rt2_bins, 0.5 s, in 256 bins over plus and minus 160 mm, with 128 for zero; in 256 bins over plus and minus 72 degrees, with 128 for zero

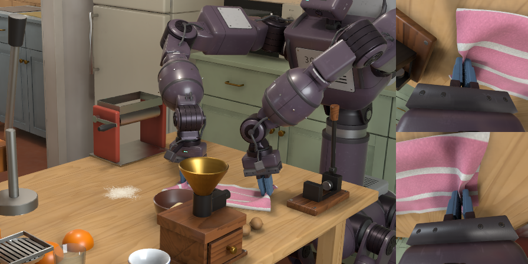R 738 -106 27, -1 1 -100, 41 -91 -1, 8. L 653 107 28, -8 23 -97, 40 -88 -24, 5. Camera 2010 1027 682, -72 -63 -29, -66 75 3

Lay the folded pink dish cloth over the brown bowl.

0 125 125 126 128 128 128 193 128 128 128 128 128 128 238
